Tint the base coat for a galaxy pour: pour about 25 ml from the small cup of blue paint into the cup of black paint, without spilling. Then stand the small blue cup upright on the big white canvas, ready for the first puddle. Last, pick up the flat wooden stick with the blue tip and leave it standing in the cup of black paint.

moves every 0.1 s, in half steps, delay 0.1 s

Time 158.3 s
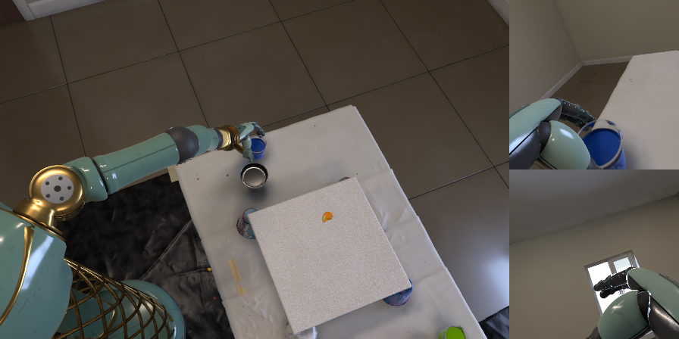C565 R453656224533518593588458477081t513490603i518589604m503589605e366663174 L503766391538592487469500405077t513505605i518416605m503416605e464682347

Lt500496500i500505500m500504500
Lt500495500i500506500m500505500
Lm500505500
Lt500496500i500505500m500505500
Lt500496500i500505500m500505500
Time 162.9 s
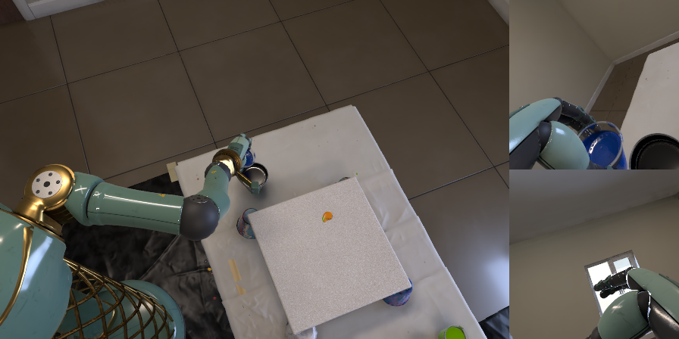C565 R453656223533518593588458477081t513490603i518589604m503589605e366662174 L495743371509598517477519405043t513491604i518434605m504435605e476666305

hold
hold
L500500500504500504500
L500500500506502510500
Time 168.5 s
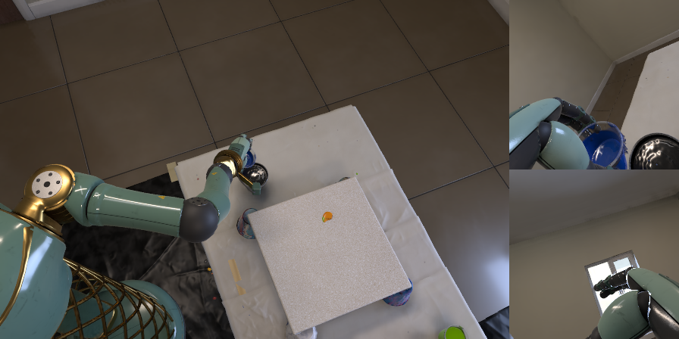C565 R453656223533518593588458477081t513490603i518589604m503589605e366662174 L495743371509598517477519404043t513491604i518434605m504435605e476667304

L496500502492498490500
L496500500492498490500
L496500500492498490500
L496500500494498492500
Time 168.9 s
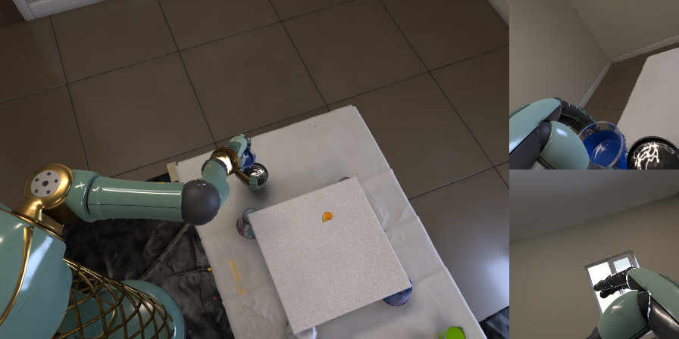C565 R453656223533518593588458477081t513490603i518589604m503589605e366662174 L495744371516598511481514403043t513491604i518434605m504435605e477662310

L496500500496498494500
L498500500496500496500
L498498500498500498500
hold
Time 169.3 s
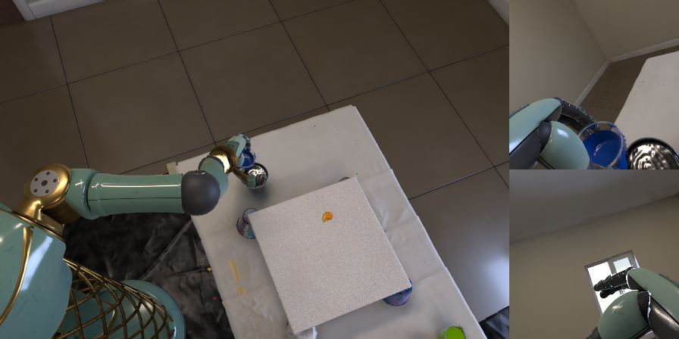C565 R453656223533518593588458477081t513490603i518589604m503589605e366662174 L495744371520598508482512402043t513491604i518434605m504435605e477661314

hold
hold
hold
hold
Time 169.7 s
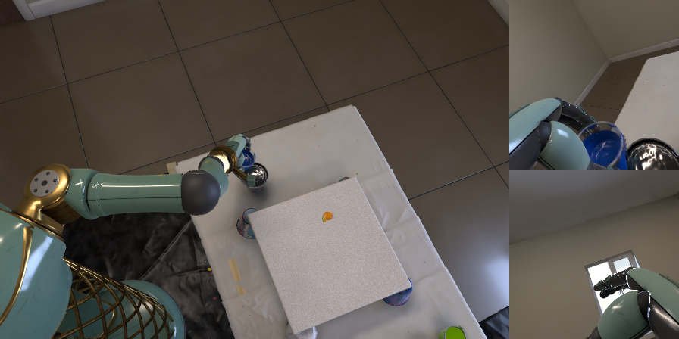C565 R453656223533518593588458477081t513490603i518589604m503589605e366662174 L495744371520598508482512402043t513491604i518434605m504435605e477660314

hold
hold
hold
hold
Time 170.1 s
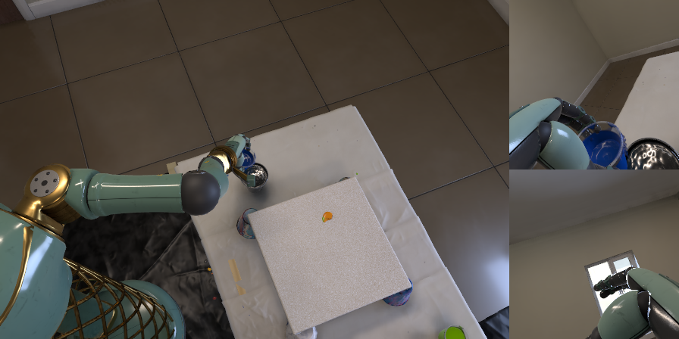C565 R453656223533518593588458477081t513490603i518589604m503589605e366662174 L495744371520598508482512402043t513491604i518434605m504435605e477660314

L500494496496502496500
L504490490492504492500
L506486486490508488500
L508484482490510486500
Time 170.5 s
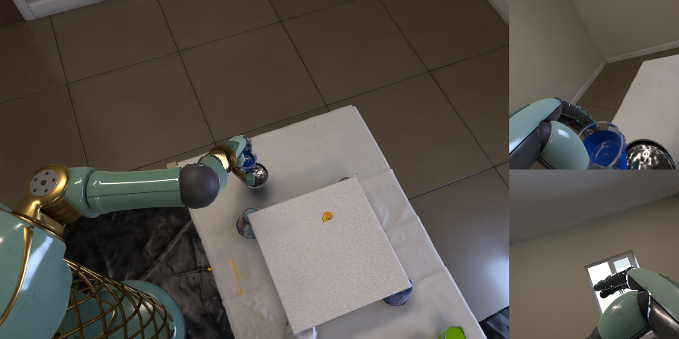C565 R453657223533518593588458477081t513490603i518589604m503589605e366662174 L496742369524597504480509402043t513491604i518434605m504435605e477658316

L514482476488512484500
L518480468486514484500
L524482458486520486500
L532486448488526488500
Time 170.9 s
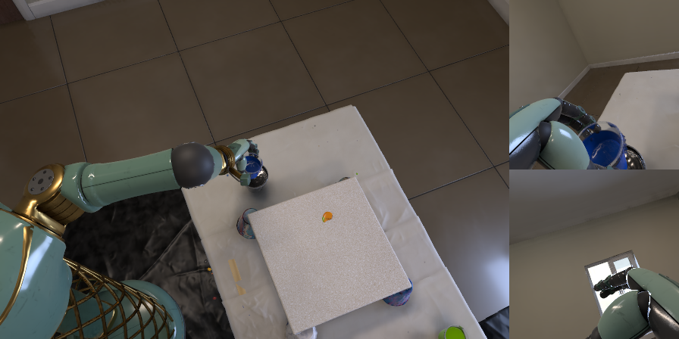C565 R453656223533518593588458477081t513490603i518589604m503589605e366662174 L500738362535593492471502404043t513491604i518434605m504435605e475651321

L538490442494530494500
L540496438498532498500e504500468
L540498434500532498500e504502468
L540498434500530498500e502500476
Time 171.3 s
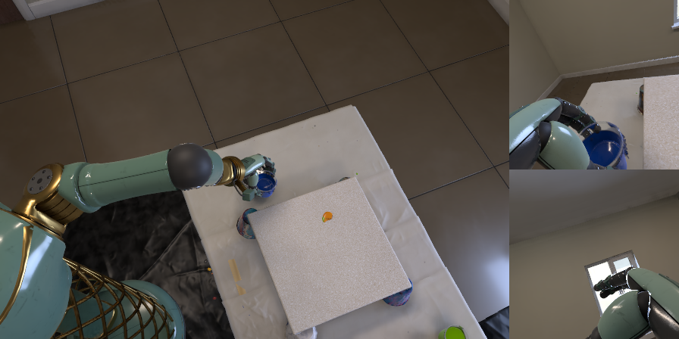C565 R453656223533518593588458477081t513490603i518589604m503589605e366662174 L509737349535592480450500414043t513491604i518434605m504435605e475648319

L540498436498532500500e500498480
L538500440498532500500
L534500446500528500500
L530502450500524500500
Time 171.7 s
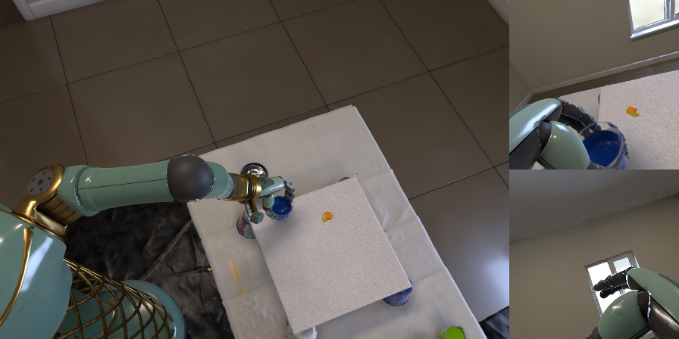C565 R453657223533518593588458477081t513490603i518589604m503589605e366662174 L518737334529591472431500428043t513491604i518434605m504435605e475648315

L526510458500520498500
L522516466500518498500
L514520478498512500500
L506522488498506500500
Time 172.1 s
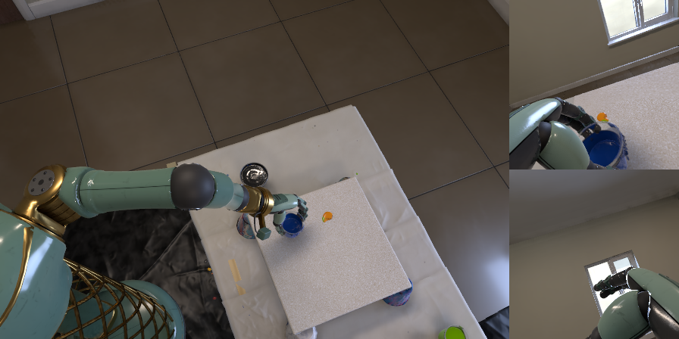C565 R453657223533518593588458477081t513490603i518589604m503589605e366662174 L524739325525592468421500439043t513491604i518434605m504435605e475651313

L500518496
L498510500
hold
hold
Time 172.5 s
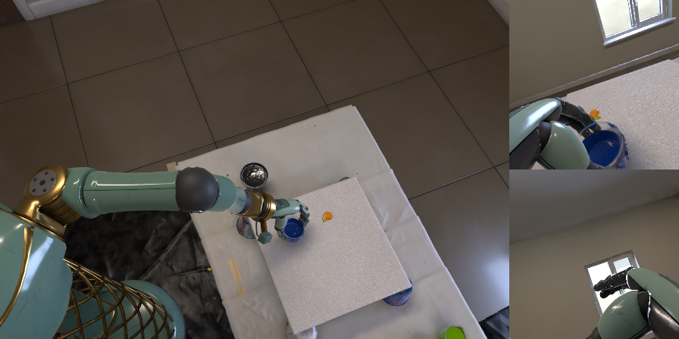C565 R453657223533518593588458477081t513490603i518589604m503589605e366662174 L525743324524591467420500440043t513491604i518434605m504435605e476655313

hold
Lt500493500i500505500m500503500
Lt500499500i500501500m500501500
Lt500501500i500499500m500499500
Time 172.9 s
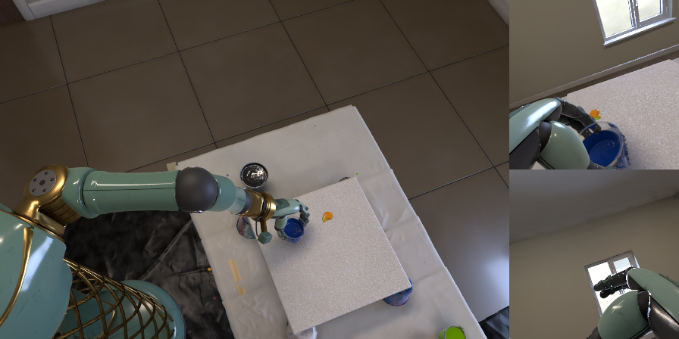C565 R453656223533518593588458477081t513490603i518589604m503589605e366662174 L525743324524591467420500440044t513491605i518434605m504434605e476655313

Lt500502500i500497500m500497500
Lt500503500i500496500m500496500
Lt500507500i500492500m500491500
Lt500514500i500485500m500484500
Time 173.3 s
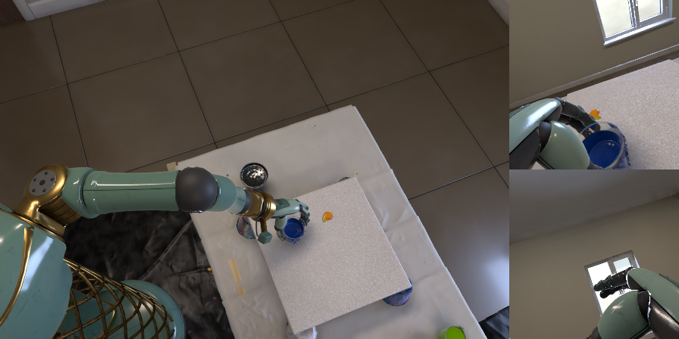C565 R453657223533518593588458477081t513490603i518589604m503589605e366662174 L525743324524591467420500440050t513494605i518431605m503431605e476655313

Lt500511500
hold
hold
hold
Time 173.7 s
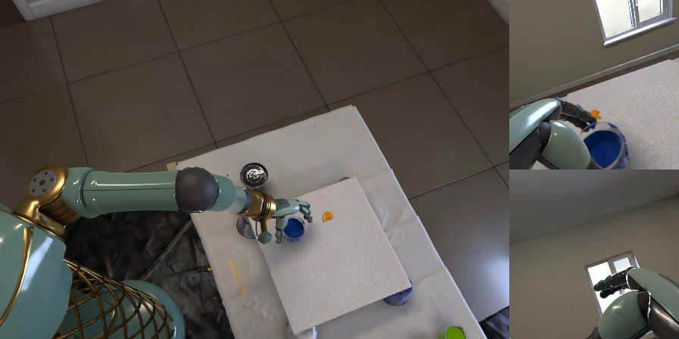C565 R453657223533518593588458477081t513490603i518589604m503589605e366662174 L525743324524591467420500440077t513506605i518417605m503416606e476655313

Li499499500
hold
hold
hold
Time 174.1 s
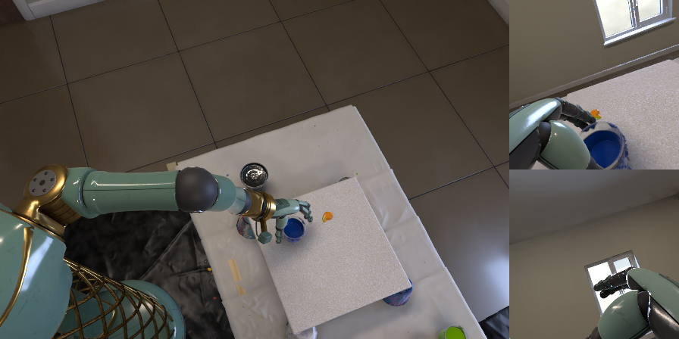C565 R453657223533518593588458477081t513490603i518589604m503589605e366662174 L525743324524591467420500440078t513506605i518416605m503416605e476655313

hold
L496496502
L494486506
L490474508
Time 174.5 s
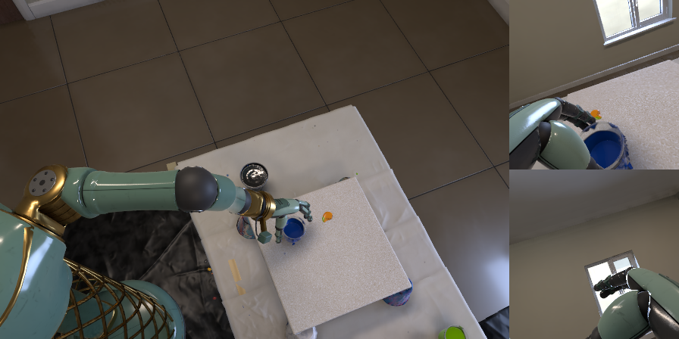C565 R453657223533518593588458477081t513490603i518589604m503589605e366662174 L524742324524591467420500440078t513506605i517416605m503416605e476654313

L488462510
L484456508
L480454504
L480460498
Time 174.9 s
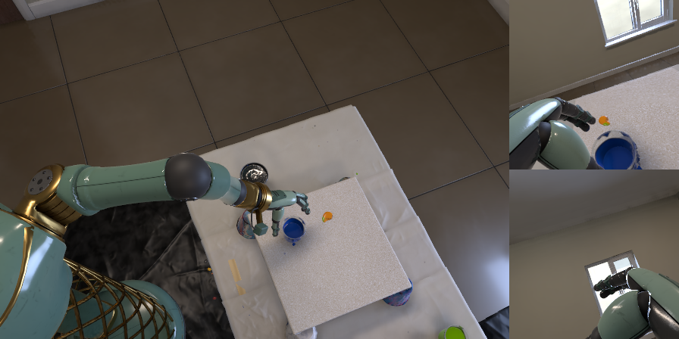C565 R453656223533518593588458477081t513490603i518589604m503589605e366662174 L522733326524591467420500440078t513506605i517416605m503416605e474647315

L484470496
L490480498
L494490500
hold
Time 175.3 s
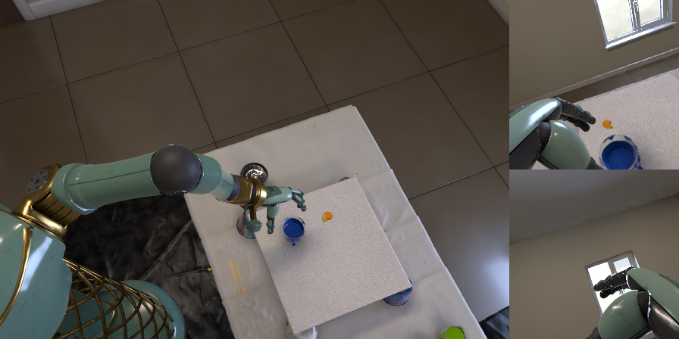C565 R453656223533518593588458477081t513490603i518589604m503589605e366662174 L519727325524591467420500440078t513506605i517416605m503416605e471639314

hold
hold
hold
hold
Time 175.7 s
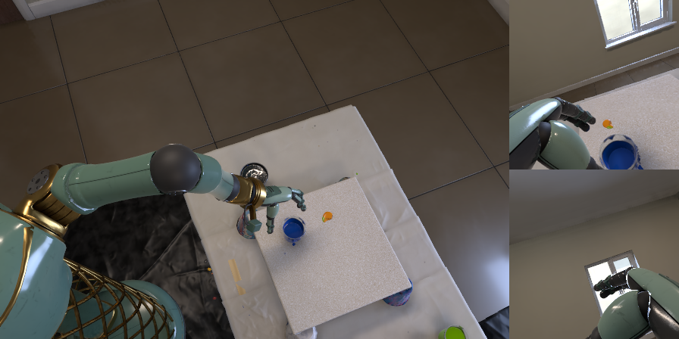C565 R453657223533518593588458477081t513490603i518589604m503589605e366662174 L519727325524591467420500440078t513506605i517416605m503416605e471639314

Lt500501500i499499500m500509500
Lt500502499i497497499m500532489
Lt500504499i496496499m501544469
Lm502535462
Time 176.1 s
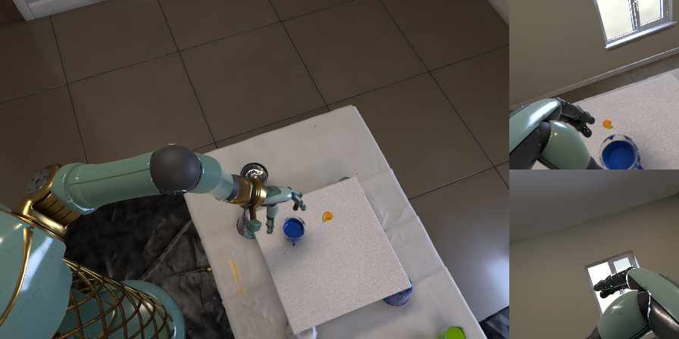C565 R453656223533518593588458477081t513490603i518589604m503589605e366662174 L519727325524591467420500440065t513508604i515413605m504446595e471639314

Lt500503499i498498499m502517470
Lm501505486
Lm500502494
Lm500501496
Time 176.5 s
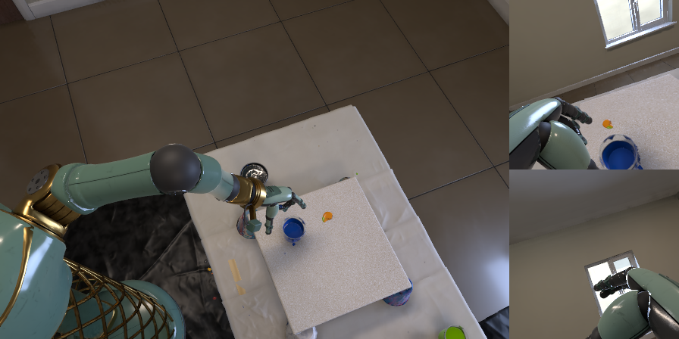C565 R453656223533518593588458477081t513490603i518589604m503589605e366662174 L519727325524591467420500440060t513510603i513411604m505463566e471639314

L494502498502502498500t500492501i500508500m500500497
L484508488504504494500t500487497i500516492
L470516478506504488500t500484490i500517488
L456524468508506482500t500487487i500512488
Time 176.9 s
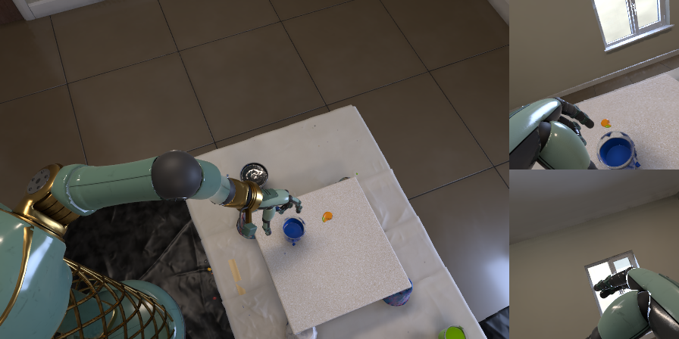C565 R453656223533518593588458477081t513490603i518589604m503589605e366662174 L517729324527591469419504442044t513501603i513424601m505463563e472640312

L446532458512508480500t500490489i500510493e510558430
L440544452516510484500t501489494i501509498
L436556450520512492500t500493498i500505500
L440564454522514502500t500495499i500503500
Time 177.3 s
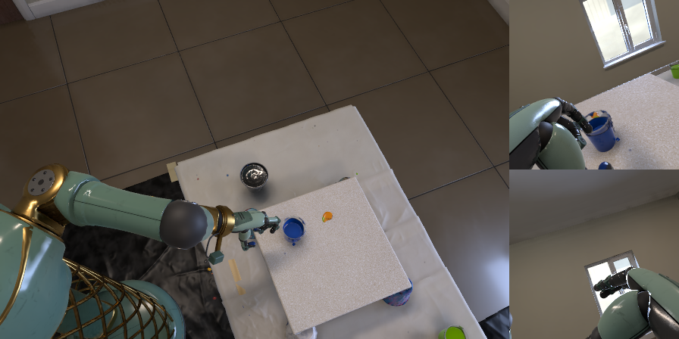C565 R453657223533518593588458477081t513490603i518589604m503589605e366662174 L505737314536590477417520449024t514486591i514437591m505463562e473652298

L450568460520514512500i500501500
L462566468520512522500
L472562474518510528500t500502500i500501500
L480556480516510528500t500499500i500504499m500500499
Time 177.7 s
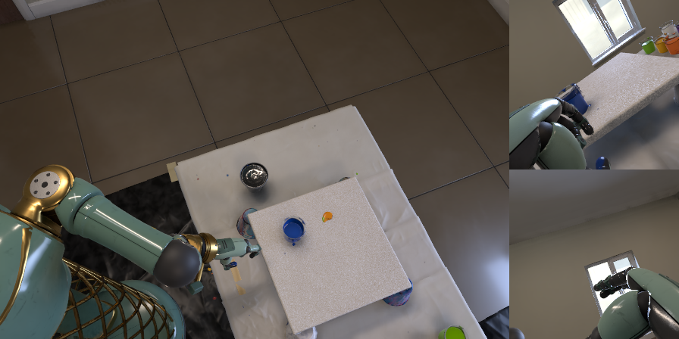C565 R453657223533518593588458477081t513490603i518589604m503589605e366662174 L495752306524596489410518460020t513483590i514439592m505463562e470665287

L484548486514508528500t501500500i500501500m500501500
L490538490510506524500t500498500i500499500m500500501
L492528494508504518500m500500501
L494520498506502512500e502506504
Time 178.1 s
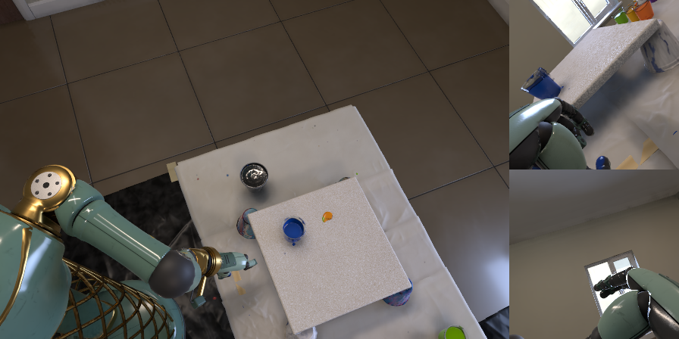C565 R453657223533518593588458477081t513490603i518589604m503589605e366662174 L491762302505600498406504466019t514483590i514440591m505464563e468668283

L496512500504502508500e504502506
Le504500506
L500500502
hold
